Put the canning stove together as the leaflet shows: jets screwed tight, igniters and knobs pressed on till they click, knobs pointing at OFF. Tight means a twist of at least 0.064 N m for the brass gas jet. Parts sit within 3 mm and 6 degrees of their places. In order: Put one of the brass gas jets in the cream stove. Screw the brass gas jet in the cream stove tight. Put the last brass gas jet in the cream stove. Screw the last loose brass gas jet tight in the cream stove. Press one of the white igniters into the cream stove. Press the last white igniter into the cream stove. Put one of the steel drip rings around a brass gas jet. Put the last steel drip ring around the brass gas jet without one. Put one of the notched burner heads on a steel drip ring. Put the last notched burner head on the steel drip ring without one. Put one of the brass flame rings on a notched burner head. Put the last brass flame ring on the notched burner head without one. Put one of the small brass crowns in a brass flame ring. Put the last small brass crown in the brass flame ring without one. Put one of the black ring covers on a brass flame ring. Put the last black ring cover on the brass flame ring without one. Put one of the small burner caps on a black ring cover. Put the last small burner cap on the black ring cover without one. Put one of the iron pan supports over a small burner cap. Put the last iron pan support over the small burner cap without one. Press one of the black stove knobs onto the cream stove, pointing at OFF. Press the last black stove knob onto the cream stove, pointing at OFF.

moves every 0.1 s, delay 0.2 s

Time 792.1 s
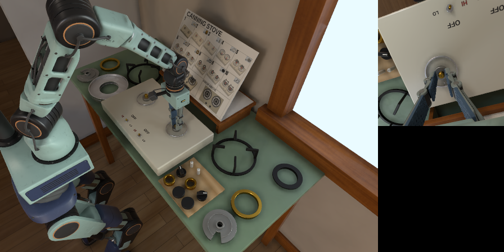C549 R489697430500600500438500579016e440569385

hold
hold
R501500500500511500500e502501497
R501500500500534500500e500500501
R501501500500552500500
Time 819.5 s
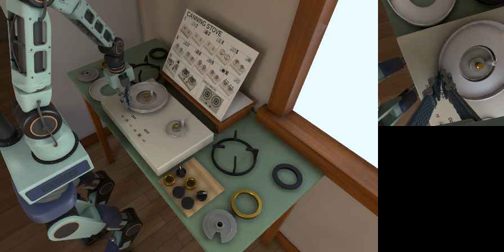C549 R436700460503600503579496562004e412559410

hold
R500501500500500500514
R500501500500500500507
hold
hold
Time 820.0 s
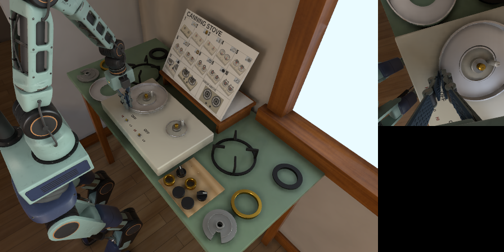C549 R436701460502600503579496562007e413559411

hold
hold
R500492500
R499483500500500500505
R494483502
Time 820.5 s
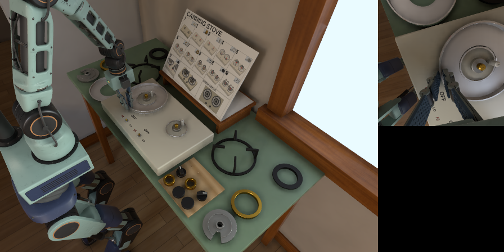C549 R436700460503600503579496562012e413559411

R487488507
R477493515
R467498521499500501500
R457503526
R452507529499500501500
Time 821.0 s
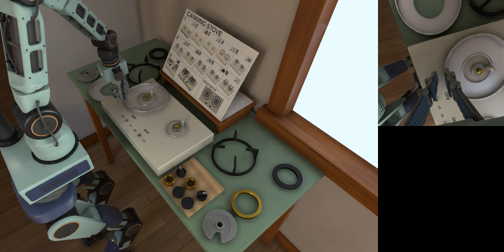C549 R429694464503600503579496562018e407557408

R450510531499500501500
R452512531499500501500
R453514530499500502500
R454515529
R461518524
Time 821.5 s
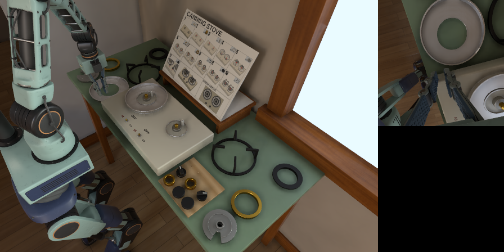C549 R403698481502600500579498562018e405561421

R470520517
R481520511
R490518507500500501500
R496511503
hold
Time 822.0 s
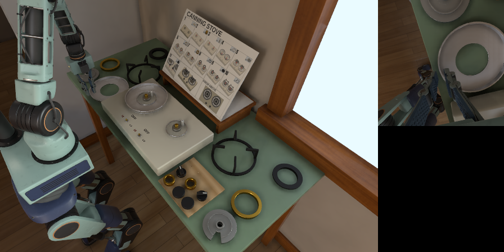C549 R386709491501600500579500562018e402569438

hold
hold
R500507500
R500514499
R500514498
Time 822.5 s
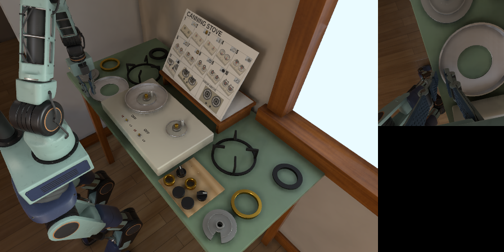C549 R386711491500600500579500562018e402571440

R500509499501500500482
hold
R500502500
hold
hold
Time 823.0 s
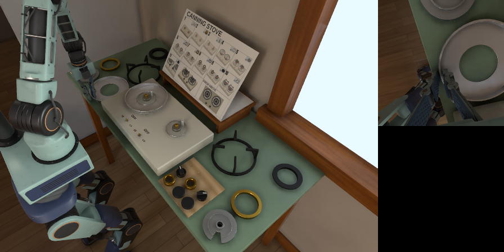C549 R386716491500600500579500562005e401573443

hold
hold
hold
R500488500
R500474500
R500459500
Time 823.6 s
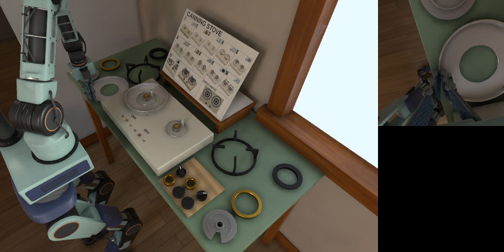C549 R386715491500600500579500562004e401572442

R501450500
R504453496
R509462491
R518469484
R528475477500500499500
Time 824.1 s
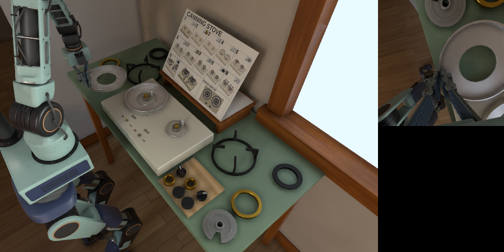C549 R387693490500600500579500562004e401562425

R539481467
R546487460
R549492457500500499500
R550496457500500498500
R551497457
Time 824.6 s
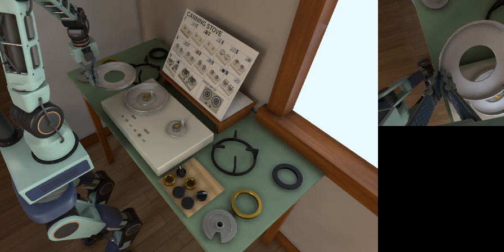C549 R406683473499600501579500562004e397555404

R552497457500500498500
R553497456
R551497455500501498500
R551496455
R551496455500500498500
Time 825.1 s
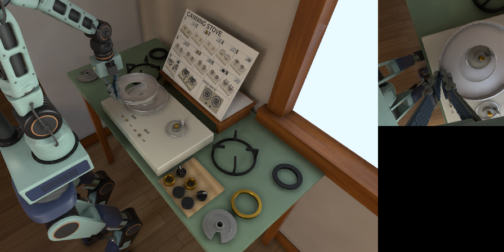C549 R433681449500600502578498562004e393554394

R551496455
R549498456
R546502460499500497500
R542507466
R531511475
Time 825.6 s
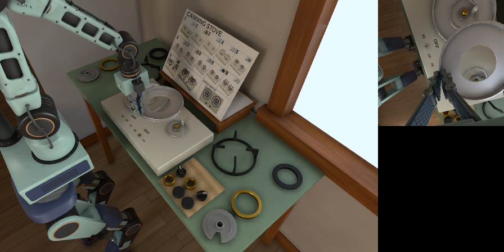C549 R457680427501600503579498562004e397554392

R519516485
R510524494
R503530499
R500528501
R499521501
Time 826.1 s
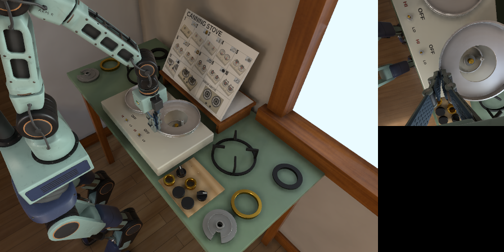C549 R471689415502600502579497562004e412557396

R499511500
R500503500
hold
hold
R500500500501500500500
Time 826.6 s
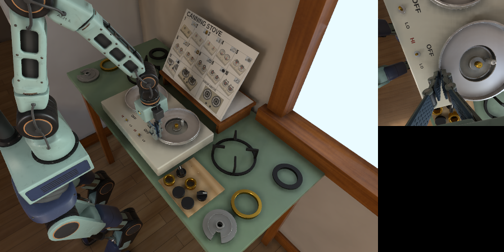C549 R470697416503600502578497562004e416558398

R501501500
R501505500
R500507501
R499507500501500499500
R500505500
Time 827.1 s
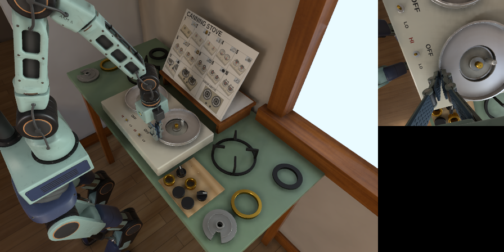C549 R471699416502600503578497562004e418559398

hold
hold
hold
R500500500500500500514
R500500500500500500507
hold
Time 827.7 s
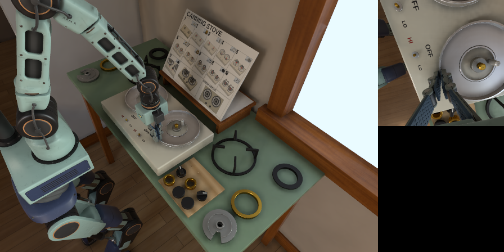C549 R471701416503600503578496562004e420559399

hold
hold
hold
R500491500
R501482499500501500524
R506481491500508500500
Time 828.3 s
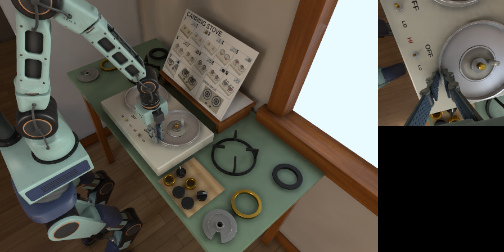C549 R471701416503600503578496562013e420559399

R513487483500517501500
R521495472500528501500
R526500464500539501500
R526501463500544501500
R526502464499547500500
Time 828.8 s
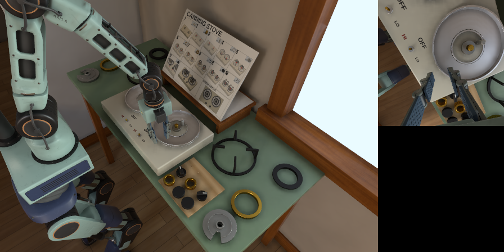C549 R477693406503600503594496534037e418558396

R525504466499547500500
R524505468499548501500
R523505469500547501500
R522505469500547500500e521512508
R521504469499547500500
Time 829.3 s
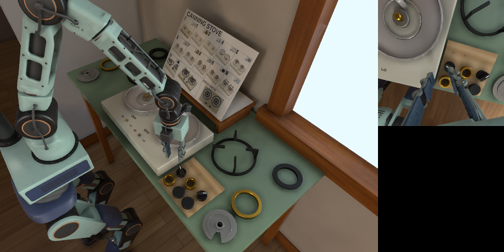C549 R491695387502600500585499448037e430563397

R522503470499548500500
R523503469500548500500
R522504470500547500500
R521504470500548500500
R521504470500547499500
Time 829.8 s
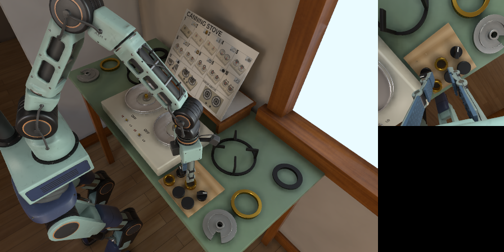C549 R503697370500600499512499401037e443572400

R522504468500547499500
R523505467500548499500
R524507465500548499500
R525508464500547499500
R525511464500543499500
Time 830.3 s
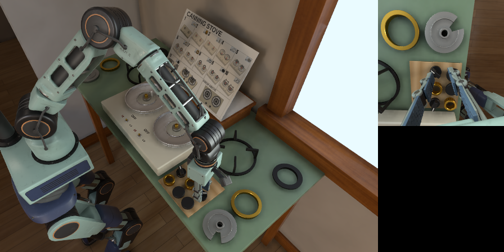C549 R513699355500600500437499423037e454582399

R524514467500537499500e526534486
R518515476500526499500e519528489
R511514485500515499500
R505508494500507499500
R501503498
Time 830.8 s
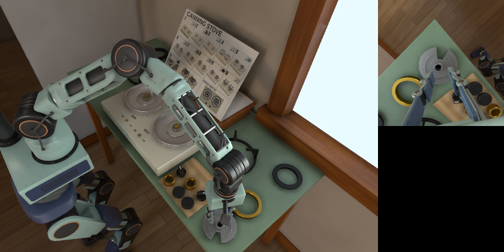C549 R526707337499600501401500487037e469601391

hold
R500500500
R501501500
R500506501
R499511501
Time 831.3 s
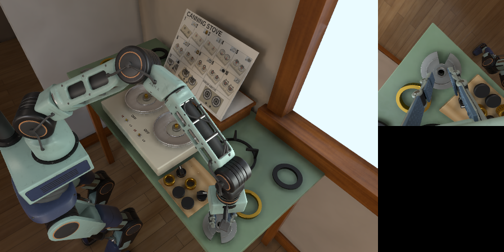C549 R527708336500600500400500491037e469601391

R499511501
R500508500500500500463
R500504500
hold
hold
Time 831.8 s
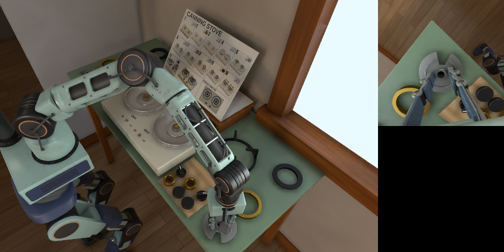C549 R526713336500600501400500490034e470603391

hold
hold
hold
hold
R499490502500498499500
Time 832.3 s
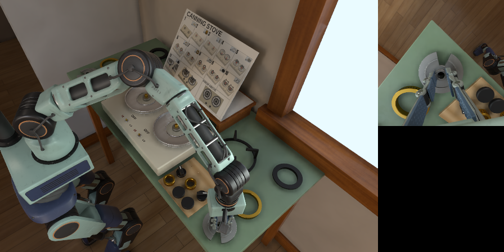C549 R526713336500600500400500490025e470603391

R497480504500496499500
R494474512500490500500
R491475522500484501500
R486477536500476500500
R481479545500468500500
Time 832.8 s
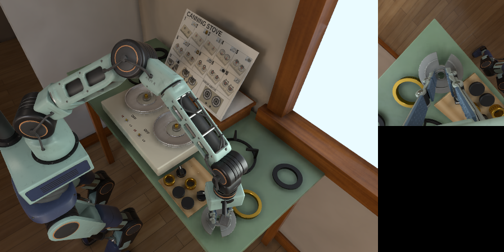C549 R524703341501600500403501476025e465595394

R479482549499462501500
R479485552500457501500e470472520
R479487554500455501500
R480489552500456501500
R481489551500456501500
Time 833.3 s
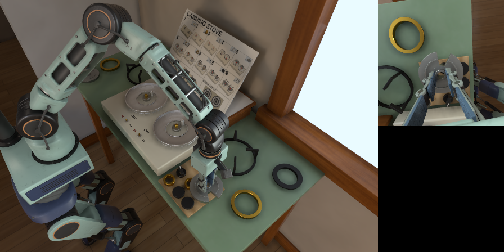C549 R515695365501600500437501423025e452580404

R481489549501456501500
R479489549501456501500
R478490550500456501500
R478489552500456501500
R479488554500456501500
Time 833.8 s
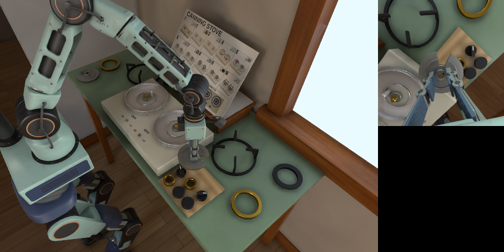C549 R504690393501600500515500401025e436569408

R480489554500460500500
R481493551501466501500
R483497544501473501500
R486501535501481500500
R490506522500489500500
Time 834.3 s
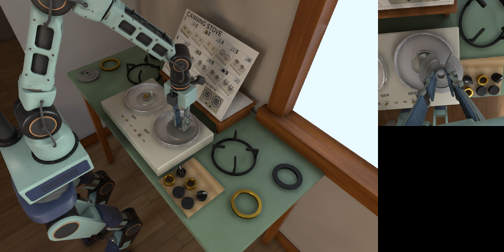C549 R493685421500600500578500438025e424563409

R494509513500494500500
R498507506
R499502502501499500500
hold
hold
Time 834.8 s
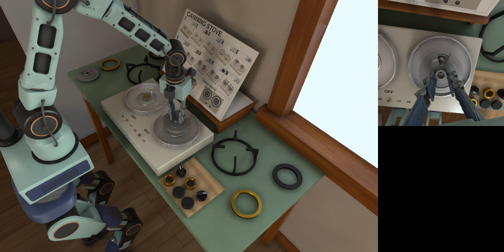C549 R490688430500600500587500451025e423563412

R499500499499500501500
R499502499
R499508500
R499514501
R499515501
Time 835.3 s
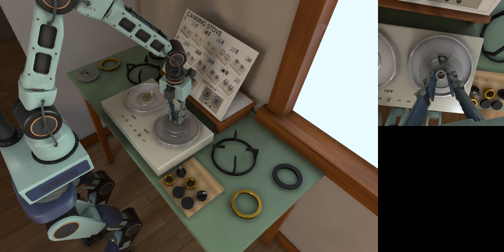C549 R489690430499600499587500451025e424564413

R499511500
hold
R500501500
hold
hold
R500499500
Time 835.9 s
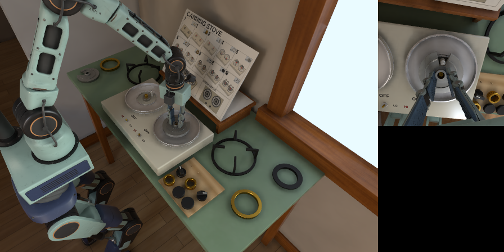C549 R489695430499600499587500451025e426566414

hold
hold
hold
R500500500500500500514
R500500500500500500508
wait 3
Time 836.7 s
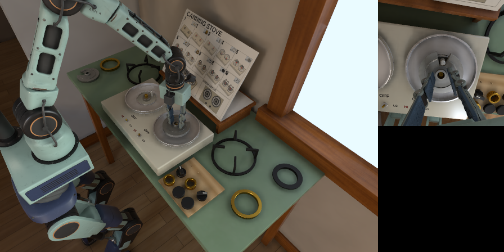C549 R489695430499600499587500451033e426565414

hold
R499492500
R496484502500499500503
R488483508500496500500
R480489516500492500500
R470495526500487500500
R461499534500483500500
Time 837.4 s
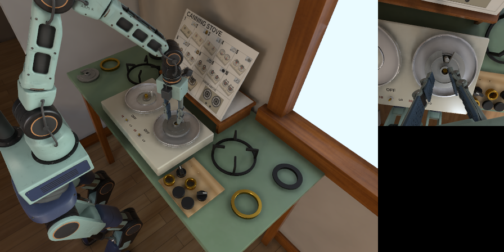C549 R484689434500600499590500457036e420562412

R454502540500479500500
R451504543500475500500
R450504543500473501500
R451504543500471501500
R452504543500470501500
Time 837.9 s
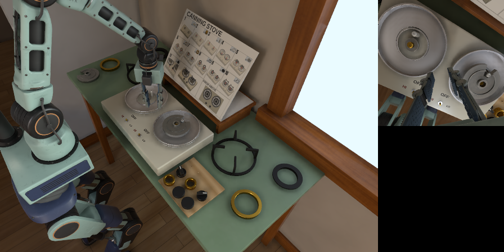C549 R460690455500600499600500497036e411560414

R452506543501469501500
R452506542501468501500
R450506541501468500500
R450506542501467500500
R450506543500467501500
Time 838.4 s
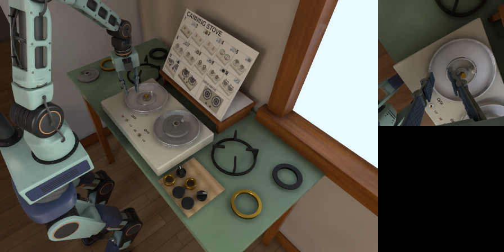C549 R434692479501600499585500553036e407562421

R451506543500468501500e492511526
R451506542501468501500
R449505542501468501500
R451505543501470501500
R452506543501472500500
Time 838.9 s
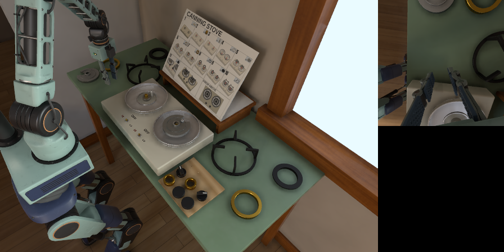C549 R410695500501600499543501590036e404566433

R453507542501473500500
R453508541501475501500
R454510540501478501500
R459513535501482500500
R468516527501486500500
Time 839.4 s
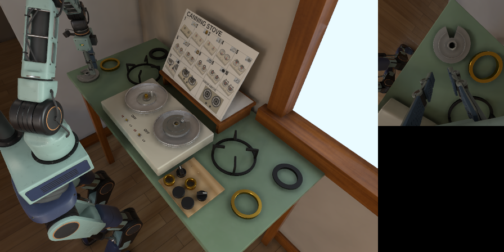C549 R384699523500600499493501600036e399578450

R480518517501491501500
R490518509501495501500
R497511504
R499503501501499500500
hold
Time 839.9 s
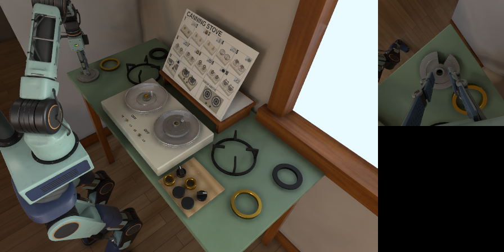C549 R371708534500600499474501597036e394592462

hold
R502502498500505500500
R503504495500508500500e496496498
R502507496500506500500
R501509498
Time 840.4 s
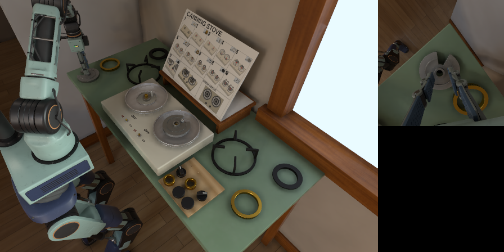C549 R372709533500600500479500598036e393591462

R502509500
R501506500500500500463
R500503500
R500501500
hold
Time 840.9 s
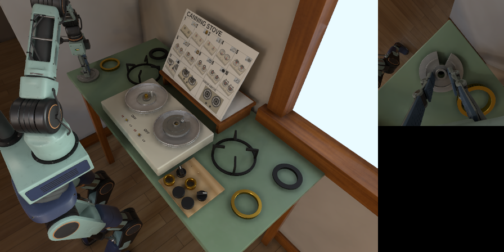C549 R372712532500600500481500598025e392593463

hold
hold
hold
hold
R503492499500501500500
R507483496500503500500
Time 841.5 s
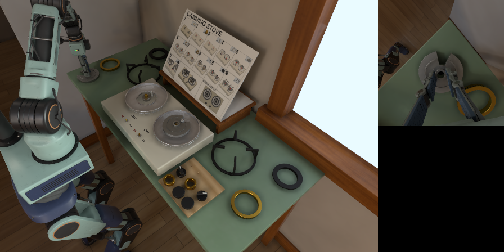C549 R372712532500600500481500598025e392593463

R516478489501510500500
R525479481500517500500
R537480474500526500500
R546482468499534500500
R552483464499540501500
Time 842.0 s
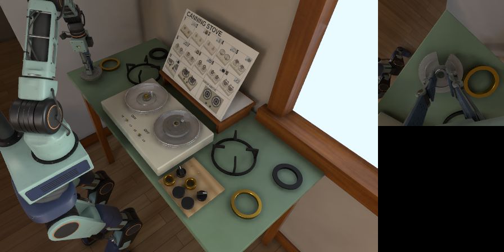C549 R383703525500600501507499600025e396582454

R552483465499543500500
R551484464499546500500
R549485464499546500500
R551485463499547500500
R550485465499546500500
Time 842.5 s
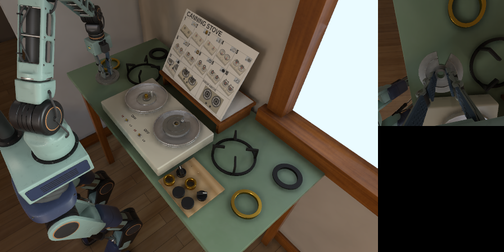C549 R411694505499600501578500562025e402568437

R550485465499546500500
R551485465499544500500e501491481
R550486466499540500500
R547488468499535499500
R542494471499528499500
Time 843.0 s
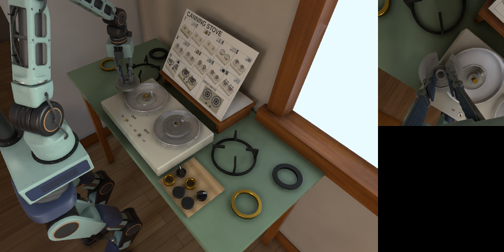C549 R438686486499600501599501484025e404562425

R534499477499520500500
R524505485499512500500
R514509492500506499500
R506506496500503499500
hold
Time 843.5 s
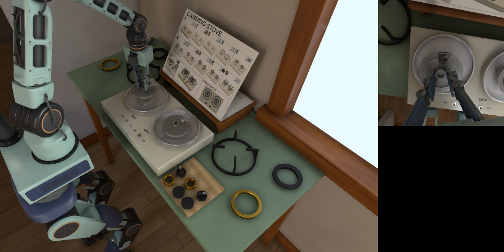C549 R454687474499600500588501452025e408562423

R500499500
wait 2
R500500500
R500503500
R500509499
R501514499
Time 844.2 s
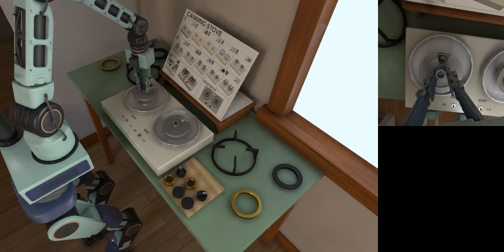C549 R454688474500600500587500451025e408563424

R500514500
R500511500
R499505499
hold
hold
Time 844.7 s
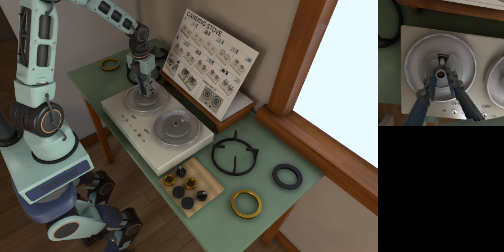C549 R454694474500600500587500451025e410565427

hold
R500501500500500500514
R500501500500500500508
hold
hold
hold
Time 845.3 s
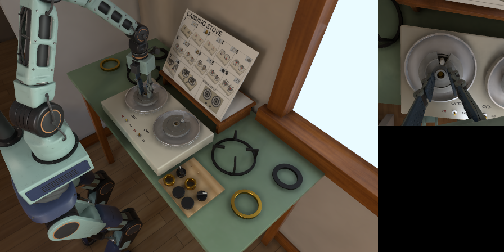C549 R454695474500600500587500451033e410565427

hold
R499492501
R498484503500499500540
R493483510500498500540
R487489518500498500540
R478495530500497500540
R469499539500495500540
